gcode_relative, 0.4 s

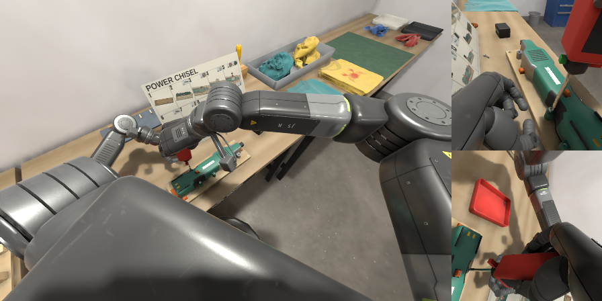R 218 256 215, 27 31 -91, -72 69 2, 29, tips 14 24 124, 19 68 125, 4 69 125, -12 68 122, -28 63 109. L 241 316 63, -33 -58 -74, -87 49 0, 5, tips 17 -32 107, 18 -61 108, 6 -43 74, -10 -41 66, -21 -39 59. Base. Head 26 57. Camera 54 34 593, 48 23 -84, 43 -90 0

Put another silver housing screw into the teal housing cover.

T1 G91 G1 X2.2 Y1.1 Z-1.9 A0.0 B0.0 C0.0 S14.8
T2 G91 G1 X0.0 Y0.0 Z0.0 A0.0 B0.0 C0.0 S5.4
